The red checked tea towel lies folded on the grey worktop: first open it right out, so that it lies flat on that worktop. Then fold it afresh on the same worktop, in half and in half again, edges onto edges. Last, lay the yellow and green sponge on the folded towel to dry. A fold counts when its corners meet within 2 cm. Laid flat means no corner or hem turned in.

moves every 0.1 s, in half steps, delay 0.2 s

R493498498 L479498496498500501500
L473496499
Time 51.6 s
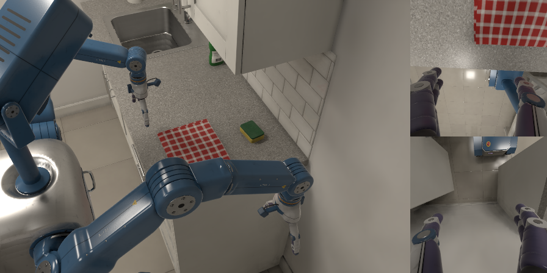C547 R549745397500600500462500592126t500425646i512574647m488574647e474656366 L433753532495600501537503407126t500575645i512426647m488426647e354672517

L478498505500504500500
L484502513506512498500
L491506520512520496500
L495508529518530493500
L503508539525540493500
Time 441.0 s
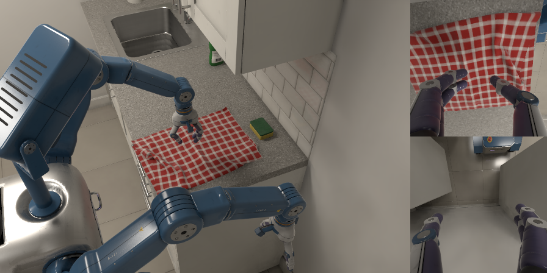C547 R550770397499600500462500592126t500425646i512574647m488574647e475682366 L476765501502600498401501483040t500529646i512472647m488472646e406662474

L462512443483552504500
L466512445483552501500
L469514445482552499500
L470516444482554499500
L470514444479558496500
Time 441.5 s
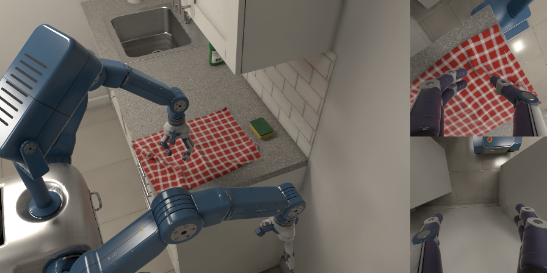C547 R550770397500600500462500592126t500425646i512574647m488574647e475682366 L467769486495599484404500529040t500529646i512472647m488472646e406660470

L472514443477564493500
L472516443475568492500
L472518443476568489500
L476518448477560488500
L478520454478552489500
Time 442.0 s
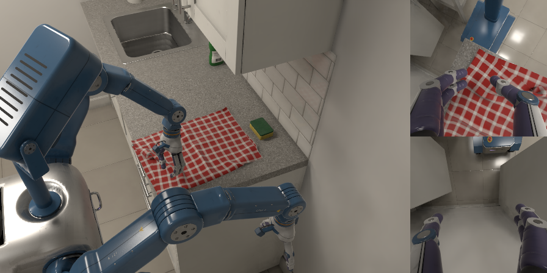C547 R550770397500600500462500592126t500425646i512574647m488574647e475682366 L461774471487595471434514574040t500529646i512472647m488472646e409661465

L483526463485536491500
L487534472489520493500
L491538482
L494534489
L496520495500500500500
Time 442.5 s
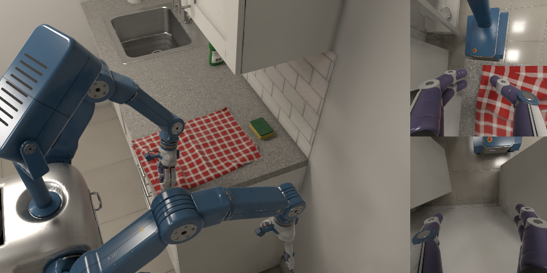C547 R550770397500600500462500592126t500425646i512574647m488574647e475682366 L457782462484592464459527587040t500529646i512472647m488472646e415663462

L496506498
L496498498
hold
L499500498
L503508497
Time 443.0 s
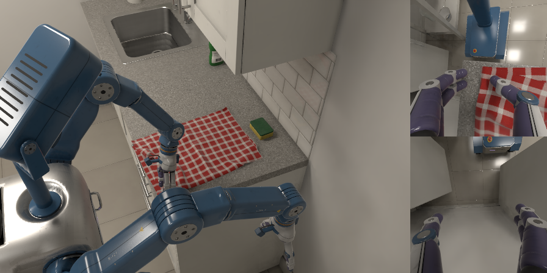C547 R550770397500600500462500592126t500425646i512574647m488574647e475682366 L457784462484592464459527587040t500529646i512472647m488472646e417665462

L506516495
L506518495
L503514495
L501508494
L499504493
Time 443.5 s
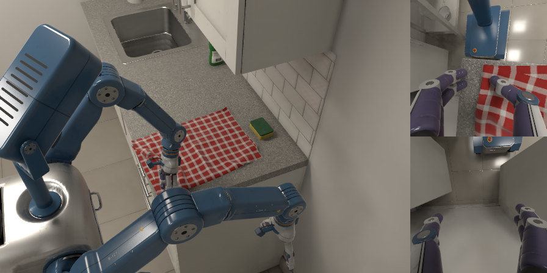C547 R550770397499600500462500592126t500425646i512574647m488574647e475682366 L459788461484592464459527587040t500529646i512472647m488472646e420667462

L500502487
L502500483
L502498483
L503496485
L503498485
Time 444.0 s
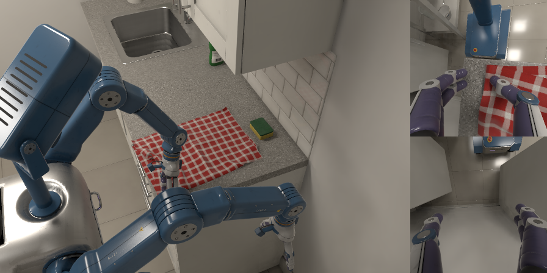C547 R550770397500600500462500592126t500425646i512574647m488574647e475682366 L460789459484592464459527587040t500529646i512472647m488472646e422668458

L502498483
L502498483
L500498484
L500498490
L498498494
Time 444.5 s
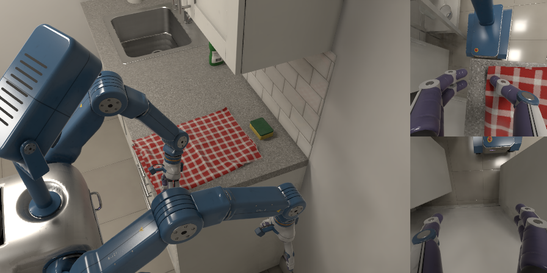C547 R550770397500600500462500592126t500425646i512574647m488574647e475682366 L461789456484592464459527587040t500529646i512472647m488472646e423668453

hold
hold
hold
hold
L498498494
hold
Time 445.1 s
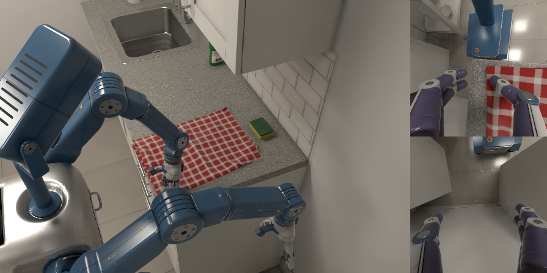C547 R550770397500600500462500592126t500425646i512574647m488574647e475682366 L461789455484592464459527587040t500529646i512472647m488472646e424668453

hold
hold
L499500493
L502500486
L502500483
L502498483
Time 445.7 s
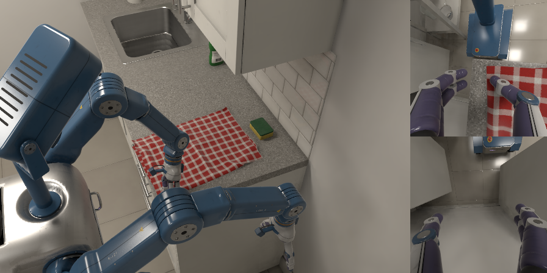C547 R550770397500600500462500592126t500425646i512574647m488574647e475682366 L461789454484592464459527587040t500529646i512472647m488472646e424668451

L502498483
L502496483
L502496483
L500498484
L498498488
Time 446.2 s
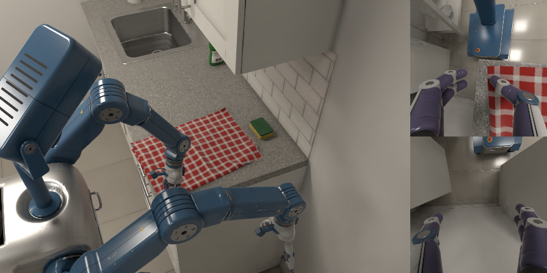C547 R550770397500600500462500592126t500425646i512574647m488574647e475682366 L463789451484592464459527587040t500529646i512472647m488472646e425669446

L497498493
hold
hold
L496478498500496500500
L498456501501490502500
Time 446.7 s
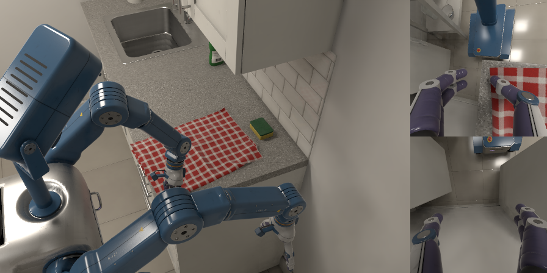C547 R550770397500600500462500592126t500425646i512574647m488574647e475682366 L463789450484592464459527587040t500529646i512472647m488472646e425669444

L504440512506482501500
L513440523511474501500
L532442536517464499500
L549448548522458498500
L565456555525454496500
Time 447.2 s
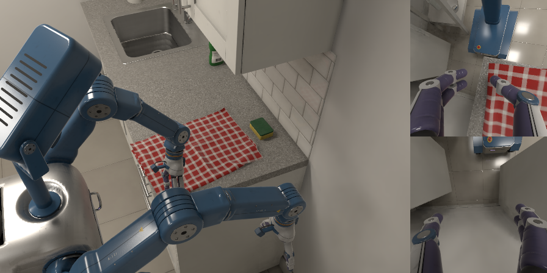C547 R549770397500600500462500592126t500425646i512574647m488574647e475682366 L467776455491594468443521579040t500529646i512472647m488472646e417662445

L576462559526452494500
L583472561525450490500
L583480561524452488500
L579490557519454485500
L574496553516456485500
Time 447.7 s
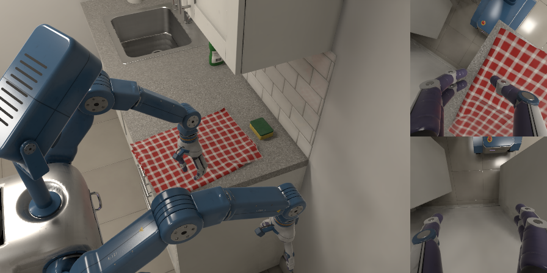C547 R550770397500600500462500592126t500425646i512574647m488574647e475682366 L487768471506599488415511552040t500529646i512472647m488472646e417663450

L574500553512458483500
L571500553509460482500
L574502553508458481500
L574504553508458481500
L574504551506462479500
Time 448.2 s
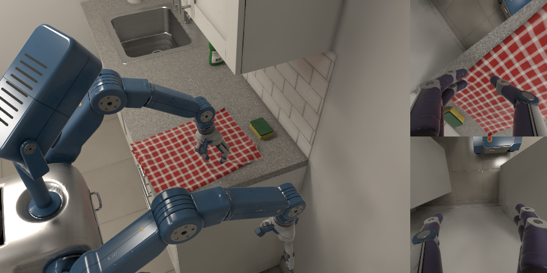C547 R550770397500600500462500592126t500425646i512574647m488574647e475682366 L507767486521598502404520519040t500529646i512472647m488472646e424669457

L576504549505464478500
L573506546504468479500
L572510545502472480500
L571514543499476480500
L567524538498478481500
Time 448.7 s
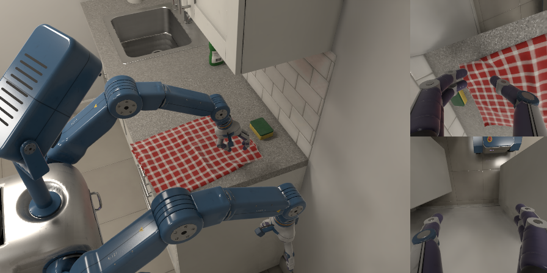C547 R550770397500600500462500592126t500425646i512574647m488574647e475682366 L528769500534593514407536490040t500529646i512472647m488472646e433681464

L558548530497482487500
L547570524498486491500
L530570515498490494500
L523544510498494494500
L499532498499496498500
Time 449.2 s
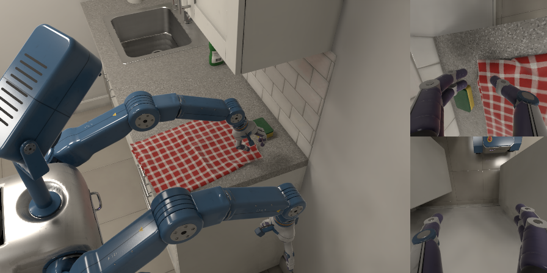C547 R550770397500600500462500592126t500425646i512574647m488574647e475682366 L544780509541590517414544475040t500529646i512472647m488472646e443702470

hold
L466524486
hold
hold
L465542485498500504500
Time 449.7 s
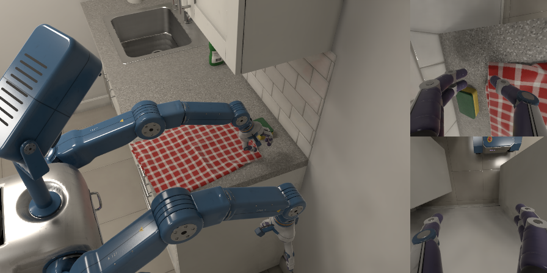C547 R550770397500600500462500592126t500425646i512574647m488574647e475682366 L548780510544588519416548474040t500529646i512472647m488472646e444708471

L467546485502500499500
L469546484503502495500
L472544484502502493500
L473544486501500494500
L476538489500500497500
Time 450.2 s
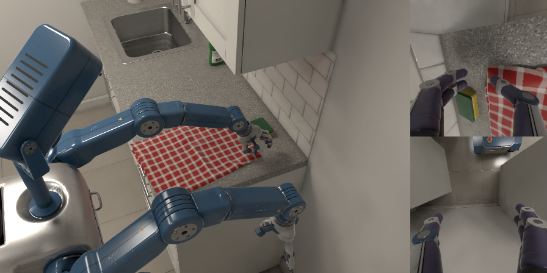C547 R550770397499600500462500592126t500425646i512574647m488574647e475682366 L548785510550584521419554476040t500529646i512472647m488472646e444705470

L478530489502500499500
L480522491
L481520489
L484518487
L486518483t500503501
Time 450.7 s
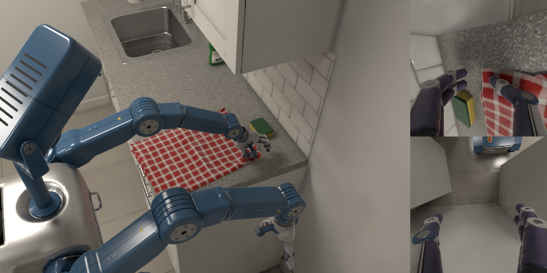C547 R549770397500600500462500592126t500425646i512574647m488574647e475682366 L548788509553582522422558477038t500527645i512472647m488472646e444704469

L485518481t500504501
L485518481
L485520481t500505501
L485520481t500506501
L485520481
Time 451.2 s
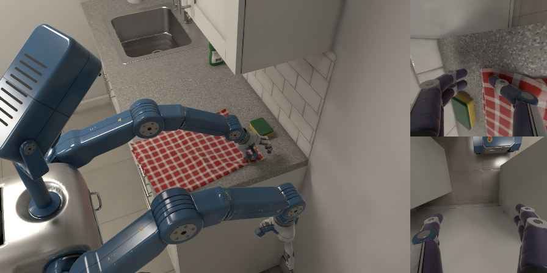C547 R549770397500600500462500592126t500425646i512574647m488574647e475682366 L549788507554582522422558477038t500527645i512472647m488472646e444705468

L485520484
L482522487t500506501
Lt500506501
Lt500507502
hold
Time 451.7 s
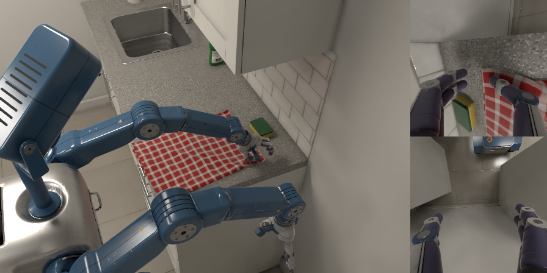C547 R549770397500600500462500592126t500425646i512574647m488574647e475682366 L550788505554581522422558477039t500528645i512472647m488472646e445705467

hold
L479498494t500508502
L476476496498498504500
L473456504497496503500
L464454513496494501500t500497499
L457464530497492503500t500495498
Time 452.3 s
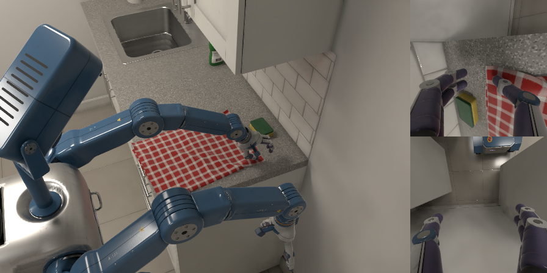C547 R550770397499600500462500592126t500425646i512574647m488574647e475682366 L549782506553582522422558476046t500535647i512472647m488472646e443700467

L451478547497492503500t500495499
L444484568498490504500
L441484583500488503500
L438486591501486502500t500499500
L440488592501486502500
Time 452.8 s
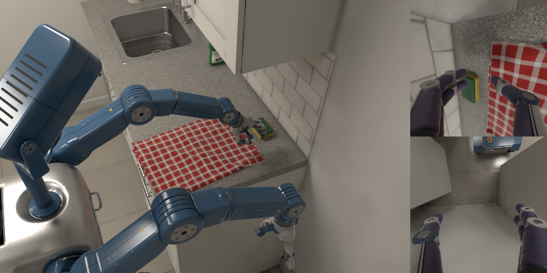C547 R550770397499600500462500592126t500425646i512574647m488574647e475682366 L540773520551582525424557468041t500530646i512472647m488472646e437692474

L443494592501484502500
L451500586501486502500
L453506582501486502500
L454508580502486499500
L454512580502484499500
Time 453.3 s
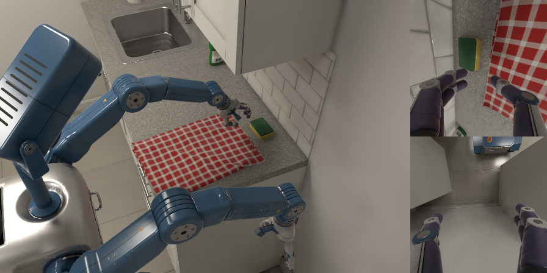C547 R550770397499600500462500592126t500425646i512574647m488574647e475682366 L528772544548582531428557460041t500529646i512472647m488472646e430693486

L455516578502484499500
L455526575502484499500
L456530569502486499500
L462530554500488500500
L466526538500490500500
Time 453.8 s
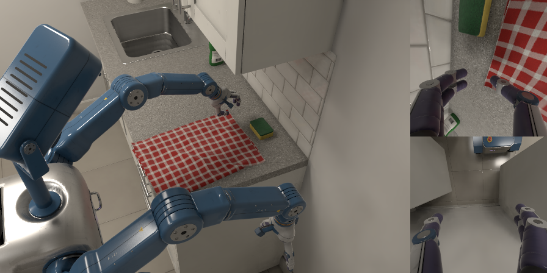C547 R550770397500600500462500592126t500425646i512574647m488574647e475682366 L520777565545581537435558451041t500529646i512472647m488472646e427702496

L473518514
hold
hold
L479514484
hold
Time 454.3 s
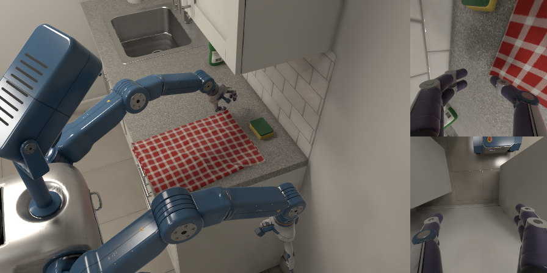C547 R550770397500600500462500592126t500425646i512574647m488574647e475682366 L518778572545580540438560449041t500529646i512472647m488472646e427707498

hold
L477516485
L477516485
hold
L477518485
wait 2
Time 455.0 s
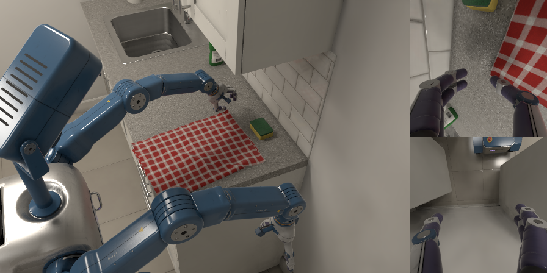C547 R550770397500600500462500592126t500425646i512574647m488574647e475682366 L518778572545580540438560450041t500529646i512472647m488472646e427707498

L476520483
L477526485
L476532486497500503500
L477536485
L477538488
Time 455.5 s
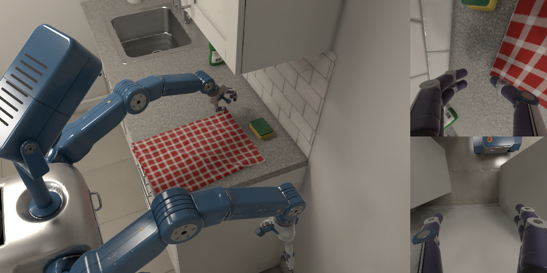C547 R550770397500600500462500592126t500425646i512574647m488574647e475682366 L518780573545580540438560449041t500529646i512472647m488472646e428709498

L479538486
L477538485
L476538483498498501500
L476534483
L475528484
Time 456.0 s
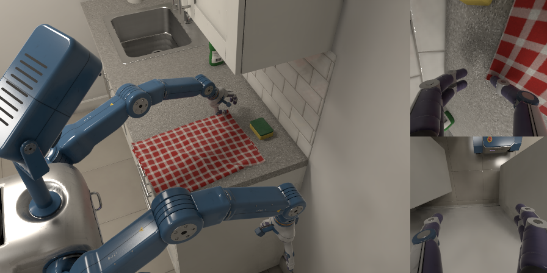C547 R550770397500600500462500592126t500425646i512574647m488574647e475682366 L519786573545580539438560449041t500529646i512472647m488472646e429713499

hold
hold
Lt500502500
hold
Lt500503500
Lt500503501
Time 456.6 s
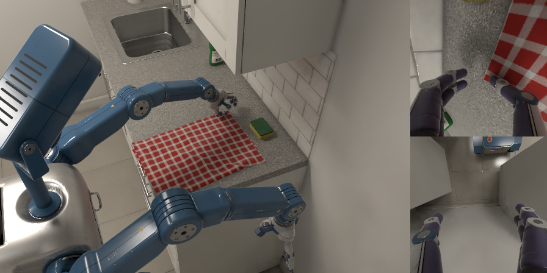C547 R550770397500600500462500592126t500425646i512574647m488574647e475682366 L519788574546579540439561449039t500528645i512472647m488472646e429715499

Lt500504501
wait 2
L474514480t500504501
L472504479t500505501
L472490479
L472478479t500502500
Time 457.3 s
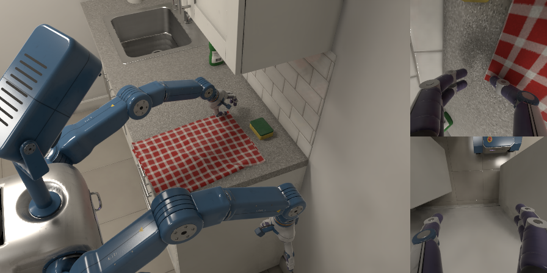C547 R550770397499600500462500592126t500425646i512574647m488574647e475682366 L519787573546579540439561449042t500530646i512472647m488472646e429713499

L471476477497500505500t500498500
L472476479
L474484480t500497500
L475494482
hold
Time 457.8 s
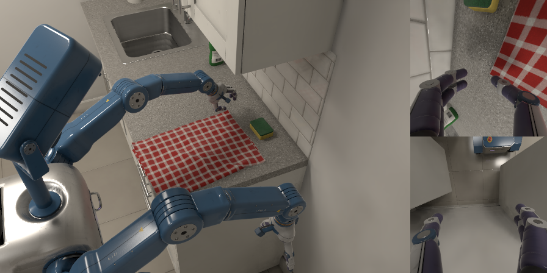C547 R550770397500600500462500592126t500425646i512574647m488574647e475682366 L518777572546579540439561450041t500530646i512472647m488472646e426705498

hold
L479514486
hold
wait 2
L466500484498504510500
L448486480498510517500
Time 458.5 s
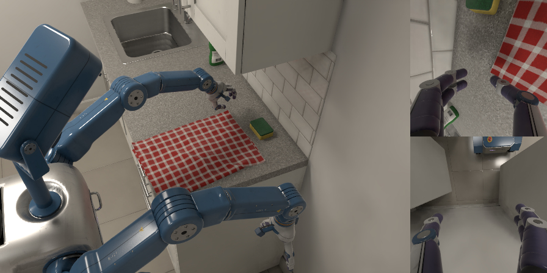C547 R550770397500600500462500592126t500425646i512574647m488574647e475682366 L518776572546580539438560449041t500529646i512472647m488472646e426704498

L426472475499520524500
L408472466497526531500
L399474461492532535500
L402482461492534535500
L404488464491538533500
